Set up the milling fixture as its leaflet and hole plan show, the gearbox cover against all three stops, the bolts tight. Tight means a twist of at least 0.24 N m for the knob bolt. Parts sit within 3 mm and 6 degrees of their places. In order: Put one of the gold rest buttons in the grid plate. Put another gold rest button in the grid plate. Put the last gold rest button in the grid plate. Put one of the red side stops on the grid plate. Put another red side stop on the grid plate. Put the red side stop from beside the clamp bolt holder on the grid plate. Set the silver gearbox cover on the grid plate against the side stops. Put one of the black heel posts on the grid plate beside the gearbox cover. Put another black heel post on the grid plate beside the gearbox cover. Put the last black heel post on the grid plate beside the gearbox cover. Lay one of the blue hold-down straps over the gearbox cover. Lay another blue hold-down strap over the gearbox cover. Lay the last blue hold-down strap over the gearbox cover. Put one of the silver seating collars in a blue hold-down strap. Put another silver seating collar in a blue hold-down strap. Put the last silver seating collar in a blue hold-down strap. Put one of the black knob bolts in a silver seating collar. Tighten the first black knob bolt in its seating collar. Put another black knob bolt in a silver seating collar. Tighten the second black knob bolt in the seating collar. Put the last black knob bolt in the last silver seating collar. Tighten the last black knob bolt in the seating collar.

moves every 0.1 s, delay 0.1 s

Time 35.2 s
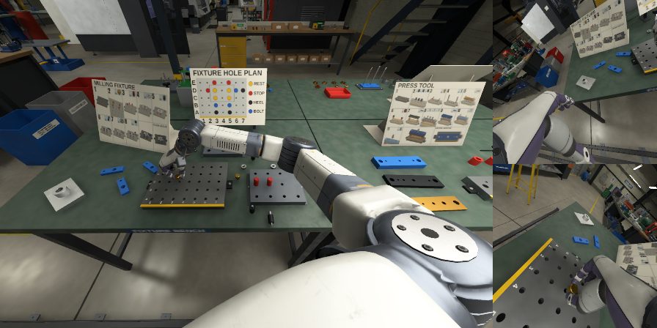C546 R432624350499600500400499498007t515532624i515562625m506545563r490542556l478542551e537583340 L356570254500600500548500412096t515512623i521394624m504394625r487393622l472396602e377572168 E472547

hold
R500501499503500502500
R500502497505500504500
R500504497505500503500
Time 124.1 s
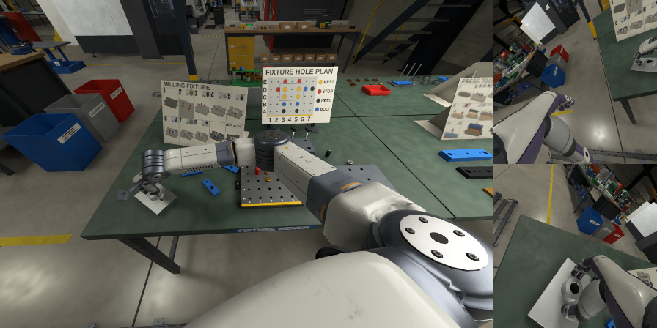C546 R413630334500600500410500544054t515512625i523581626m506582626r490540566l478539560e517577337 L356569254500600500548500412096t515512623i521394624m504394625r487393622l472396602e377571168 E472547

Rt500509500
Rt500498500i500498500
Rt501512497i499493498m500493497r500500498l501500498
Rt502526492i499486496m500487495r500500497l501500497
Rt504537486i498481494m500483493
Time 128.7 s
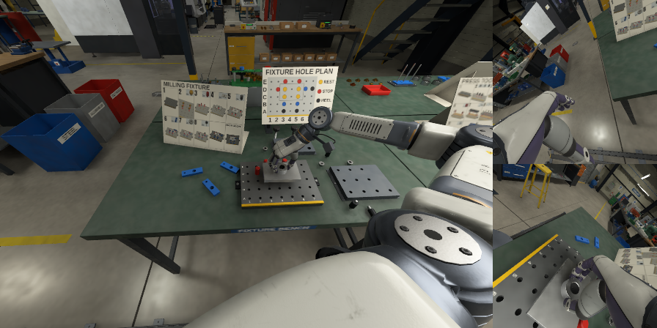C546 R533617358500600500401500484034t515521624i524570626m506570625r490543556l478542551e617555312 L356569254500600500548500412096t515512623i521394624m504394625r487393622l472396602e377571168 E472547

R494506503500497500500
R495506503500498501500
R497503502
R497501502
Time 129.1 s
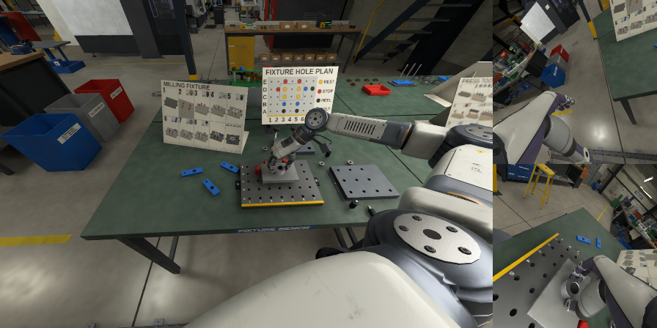C546 R532620359499600500402499481034t515521624i524570626m506570625r490543556l478542551e615557314 L356569254500600500548500412096t515512623i521394624m504394625r487393622l472396602e377571168 E472547

R497499502
R496498503
hold
hold
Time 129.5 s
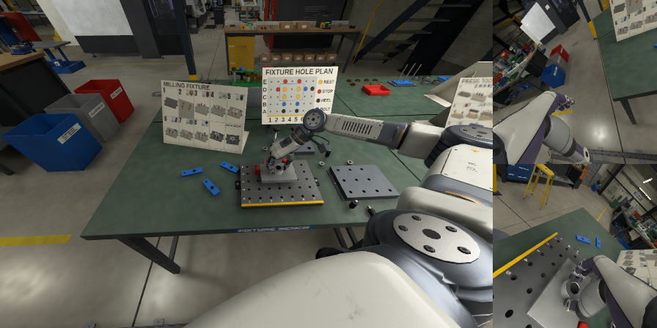C546 R531621360499600500402499480034t515521624i524570626m506570625r490543556l478542551e614558316 L356569254500600500548500412096t515512623i521394624m504394625r487393622l472396602e377571168 E472547

hold
R499498501t502526493i498485496m500488496
Rt501522494i498487496m500490496
R498498501t501519496i498489497m500491497
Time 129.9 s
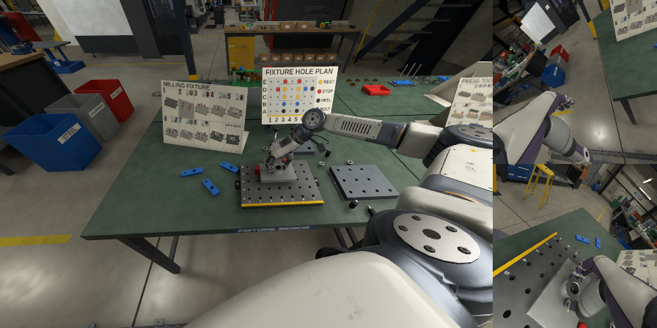C546 R530621360499600500402499480034t516521624i524570626m506570625r490543556l478542551e614558316 L356569254500600500548500412096t515512623i521394624m504394625r487393622l472396602e377571168 E472547

Rt500517496i498490497m500493497
Rt500515497i498492498m500494498
Rt500515497
Rt500514497i499493498m500495498
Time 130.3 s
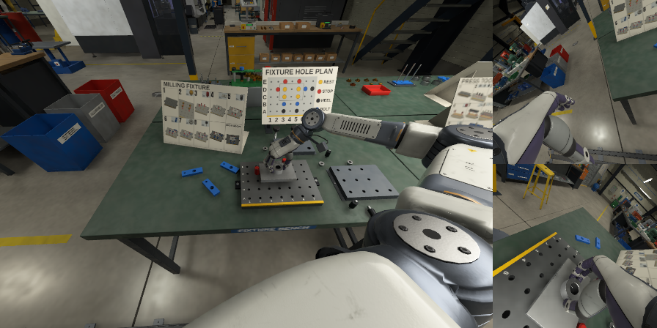C546 R530621360499600500402499480035t515520625i524570625m506569625r490543556l478542551e614558316 L356569254500600500548500412096t515512623i521394624m504394625r487393622l472396602e377571168 E472547

Rt500513498m500496499
Ri499494499
R499500500t500506499i499497499m500498499
Rt500501500i499500500m500499500
Rt500498500i500502500m500502500
Rt500496500i500504500m500504500
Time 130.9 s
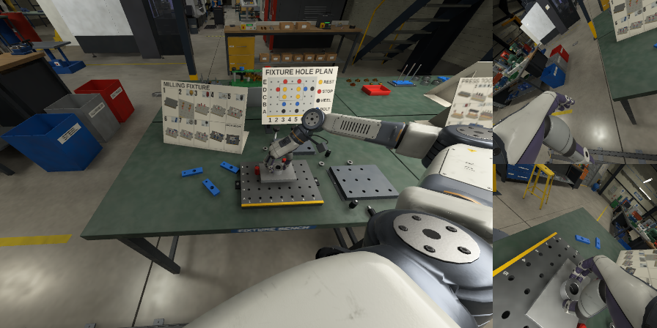C546 R530621361499600500402499480038t516517625i524571625m506570625r490543556l478542551e614558316 L356569254500600500548500412096t515512623i521394624m504394625r487393622l472396602e377571168 E472547

Rt499493500i500510500m500510500r500499502l500499501
Rt499494499i500508500m500508500r500497503l500500503
R501501500t499499500i500505500r500498506l500499503
Rr500499504l501498506
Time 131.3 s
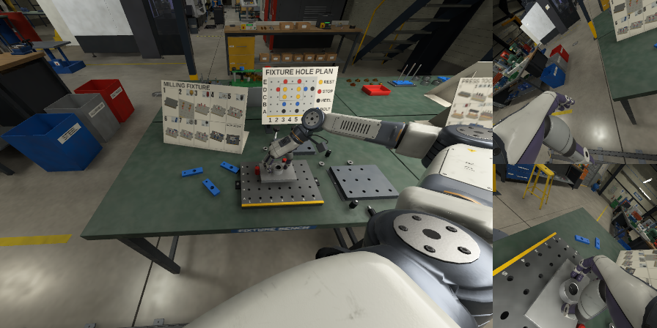C546 R530621361499600500402499480052t515511624i524579625m506579626r490540558l478541553e614558316 L356569254500600500548500412096t515512623i521394624m504394625r487393622l472396602e377571168 E472547

Rr500500503
R500500500r500500502l500500503
R501493500t500501500r500500502l500500502
R502482501r500500502
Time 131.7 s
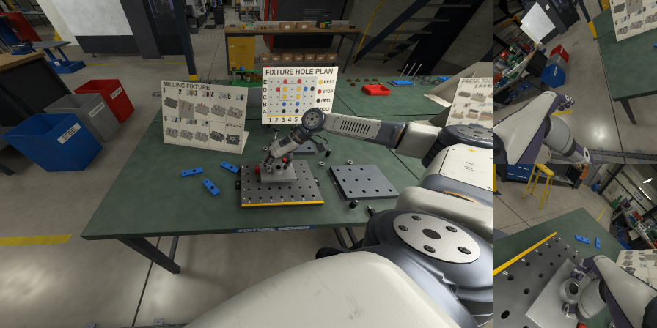C546 R530621361499600500402499480051t515513625i524579625m506579625r490540563l478540558e614558316 L356569254500600500548500412096t515512623i521394624m504394625r487393622l472396602e377571168 E472547

R511475506500501500500r500500502
R527477513500504499500r500500502
R542486520500506499500l501500501
R550493524500507500500
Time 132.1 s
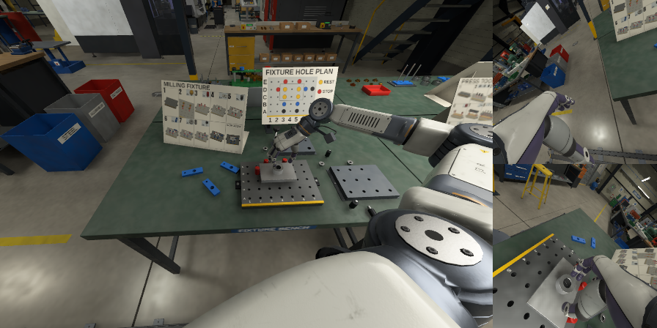C546 R539612365499600500401499485050t515514625i524579625m506579625r490540565l478539559e617555313 L356569254500600500548500412096t515512623i521394624m504394625r487393622l472396602e377571168 E472547

R552499525499507500500
R553500526499507500500
R551501525500507499500
R551500525500507499500
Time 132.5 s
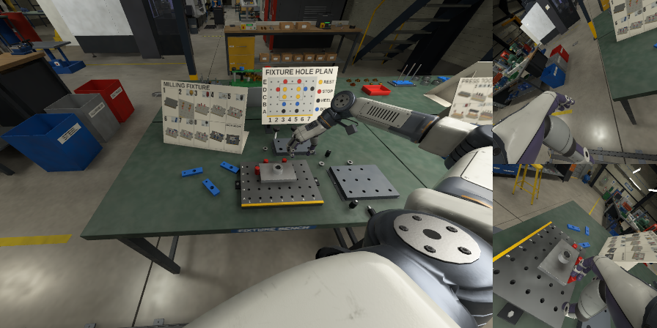C546 R558612375499600500400499494050t515514625i524579625m506579625r490540566l479539560e619554309 L356569254500600500548500412096t515512623i521394624m504394625r487393622l472396602e377571168 E472547

R552500525500507499500
R552500525500507500500
R552501526500507499500
R551500525500507499500
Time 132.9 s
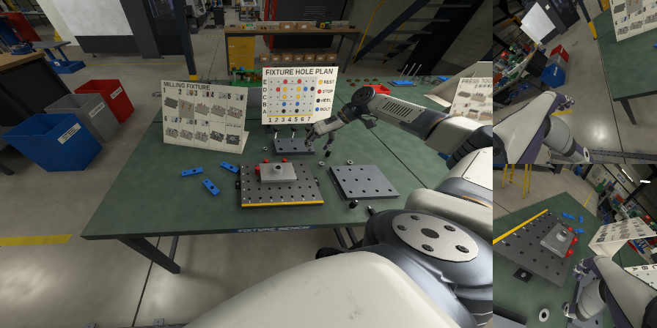C546 R575612384499600500400499502050t515514625i524579625m506579625r490540566l479539560e619554309 L356569254500600500548500412096t515512623i521394624m504394625r487393622l472396602e377571168 E472547

R547504523500506499500
R540512519501505499500
R528519514500504499500
R516520508
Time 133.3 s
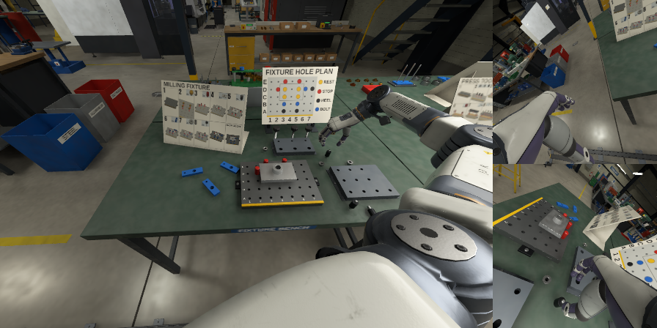C546 R593615393500600500401500510050t515514625i524579625m506579625r490540566l479539560e615557315 L356569254500600500548500412096t515512623i521394624m504394625r487393622l472396602e377571168 E472547

R506515503
R501508501
R500502500501500500500
hold
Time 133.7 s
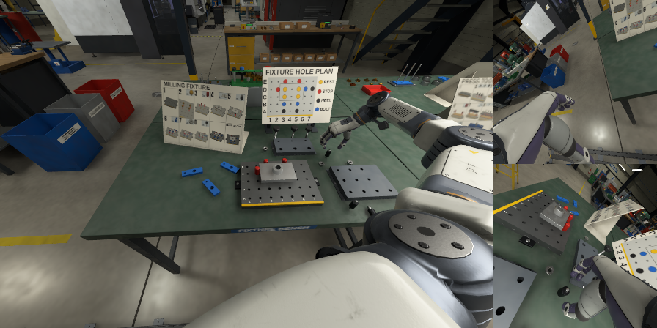C546 R595619394500600500401500511050t515514625i524579625m506579625r490540566l479539560e614558316 L356569254500600500548500412096t515512623i521394624m504394625r487393622l472396602e377571168 E472547

hold
hold
R498511500t500505500i500495500m500495500e499499503
R497521500
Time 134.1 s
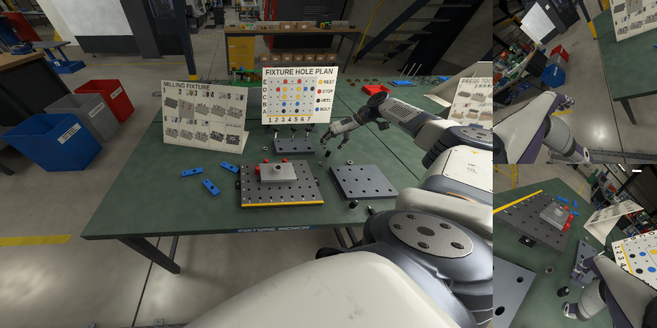C546 R595619394500600500401500511050t515514625i524579625m506579625r490540566l479539560e614558316 L356569254500600500548500412096t515512623i521394624m504394625r487393622l472396602e377571168 E472547

R498526500t500505500i500495500m500495500
R499523500t500501500i500499500m500499500
R500514500t500506499i500497499m500497499r500500499l500500499
Rt500502500i500498500m500498500r500500501l500499500
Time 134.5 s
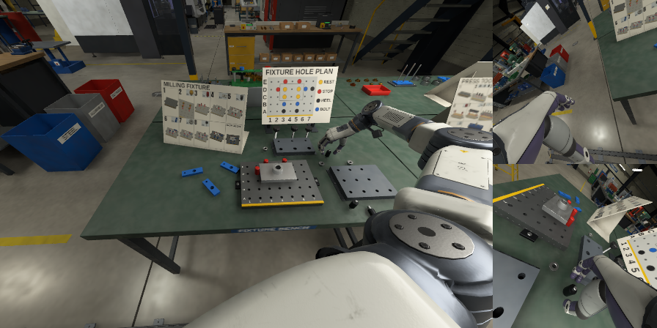C546 R594628394500600500401500511040t515519625i524574626m506574625r490540566l479539560e613560317 L356569254500600500548500412096t515512623i521394624m504394625r487393622l472396602e377571168 E472547

R500500500t500504499i500497499m500497499r500501500
R500500500t500499500i500501500m500501500r500500501
Ri500500501m500501500
Rt500511501i500490501m500489501
Rt500511500m500489500
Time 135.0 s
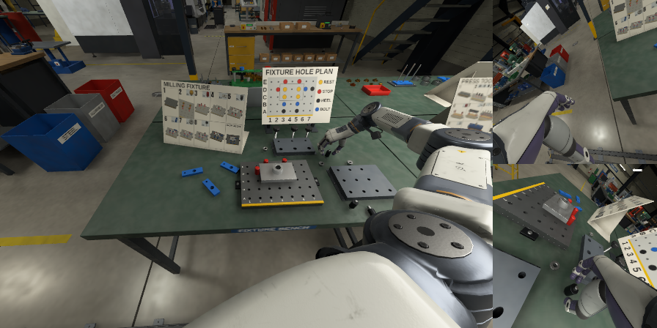C546 R594629394500600500401500511036t515521624i524573626m506573625r490540566l479539560e612560317 L356569254500600500548500412096t515512623i521394624m504394625r487393622l472396602e377571168 E472547

Rt500512500i500486499m500488500
Ri500493499
Rt500499500i500497500m500495500
Rt501505498i499498499m500499499r500500499l500501499
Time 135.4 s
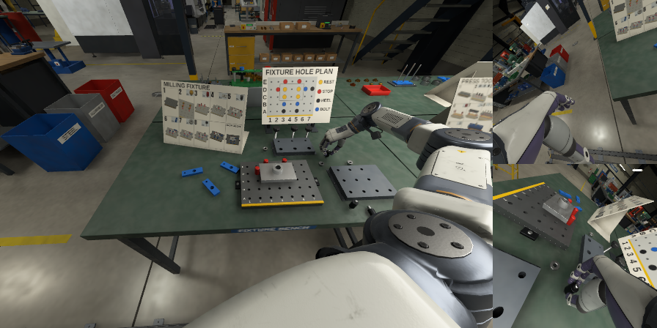C546 R594629394500600500401500511014t515531625i524560626m506561626r490540566l479539560e612560317 L356569254500600500548500412096t515512623i521394624m504394625r487393622l472396602e377571168 E472547

Rt501512496i499496498m500497498r500500497l500501498
Rt501515495i499495498l501500497
Rt501510497r500500497l501500497
Rt501510497m500495498r500500497
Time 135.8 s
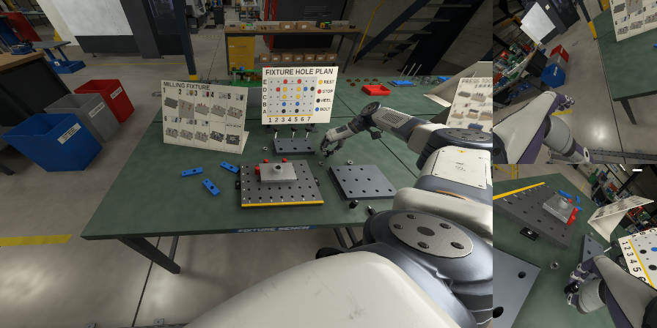C546 R594629394500600500401500511013t515533624i524561625m506561625r490540564l479539557e612560317 L356569254500600500548500412096t515512623i521394624m504394625r487393622l472396602e377571168 E472547

Rr500500497l501500497
Ri499493498r500500497
R499493499r500500497l500500498
R497481498500499500500l500500498
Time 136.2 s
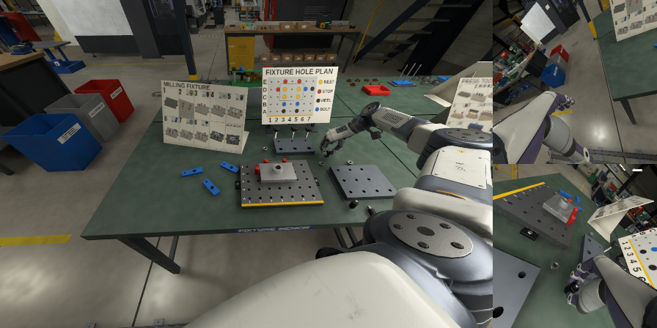C546 R594629394500600500401500511012t515533624i524561625m507561625r490540561l480539555e612560317 L356569254500600500548500412096t515512623i521394624m504394625r487393622l472396602e377571168 E472547

R490473489500496500500t502511497r500501497
R478475475500491500500l500501498
R467484462499488500500t502512496i498493498m499494497
R462492457499486500500t502514496i498492498m499493497r499501499
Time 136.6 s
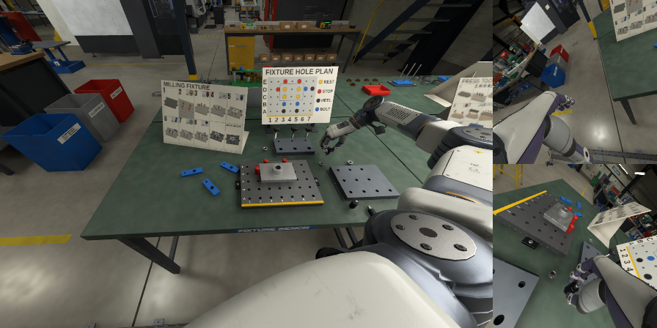C546 R589621388500600500400500504012t515533624i525560625m507560625r491541557l479540552e618555310 L356569254500600500548500412096t515512623i521394624m504394625r487393622l472396602e377571168 E472547

R460496456500485500500l500501499
R459498456500484501500r499501499
R459498455500484501500i498492497m500494498r500502499
R460498455499485501500
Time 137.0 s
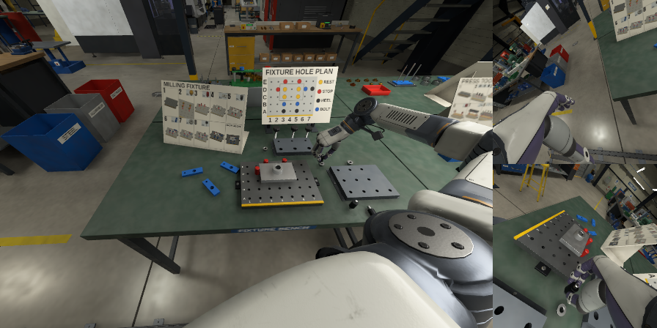C546 R576619373501600501401501487012t515533624i524560626m506560625r490541557l478541551e622552305 L356569254500600500548500412096t515512623i521394624m504394625r487393622l472396602e377571168 E472547

R460498455499485500500
R460498456499485500500
R460498455500484500500
R460498455500484501500
